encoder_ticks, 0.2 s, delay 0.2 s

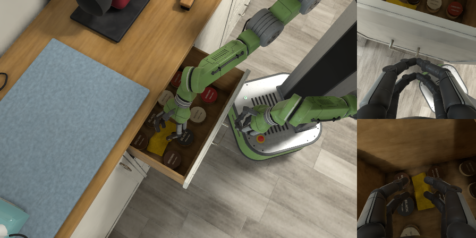R joints -23 7 56 33 28 -72 97, 655 85 750, 48 34 -81, 57 -82 0, 31, tips 18 -24 147, 18 23 146, -18 23 147, -18 -23 147. L joints -3 -51 56 112 153 115 -153, 381 135 773, 36 -21 -91, -50 -87 0, 0, tips 18 4 146, 18 -5 146, -18 -5 146, -18 5 146. Torso joints 583. Camera 693 360 1760, -9 -29 -95, -97 26 1
1781,2132,2680,2427,2365,1229,3149,31,18,-24,147,18,23,146,-18,23,147,-18,-23,147,2018,1469,2681,3319,3788,3361,311,0,18,4,146,18,-5,146,-18,-5,146,-18,5,146,583

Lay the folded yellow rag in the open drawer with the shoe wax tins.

1811,2272,2482,2340,2345,1401,3028,31,18,-24,146,18,24,146,-18,24,147,-18,-23,147,2019,1469,2681,3319,3788,3361,311,0,18,-21,129,18,32,119,-18,32,119,-18,-32,119,583
